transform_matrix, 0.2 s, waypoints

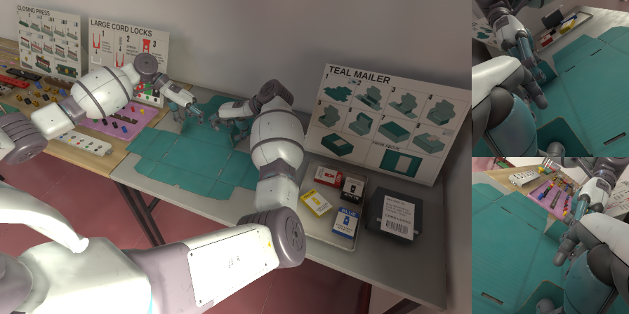R 757 -49 849, 0 24 -97, -4 97 24, 35, tips 23 20 139, 23 96 142, 8 54 93. L 758 101 846, 1 -24 -97, -4 97 -25, 36, tips 23 -19 140, 23 -96 142, 8 -54 93. Base. Camera 109 -414 1548, 59 30 -74, 42 -90 -3
right matrix: -0.999 -0.035 -0.002 0.757 -0.035 0.971 0.235 -0.049 -0.006 0.235 -0.972 0.849; gripper: 0.035; thumb: 0.023 0.020 0.139; index: 0.023 0.096 0.142; middle: 0.008 0.054 0.093
left matrix: -0.999 -0.038 0.007 0.758 -0.038 0.969 -0.245 0.101 0.002 -0.245 -0.970 0.846; gripper: 0.036; thumb: 0.023 -0.019 0.140; index: 0.023 -0.096 0.142; middle: 0.008 -0.054 0.093
base: 0.000 0.000 0.000

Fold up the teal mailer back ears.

right matrix: -0.999 -0.034 -0.006 0.757 -0.035 0.971 0.236 -0.058 -0.003 0.236 -0.972 0.847; middle: 0.009 0.054 0.094
left matrix: -0.999 -0.039 0.003 0.758 -0.038 0.968 -0.248 0.092 0.006 -0.248 -0.969 0.845; gripper: 0.035; thumb: 0.024 -0.020 0.140; middle: 0.008 -0.054 0.094
base: 0.000 -0.001 0.000
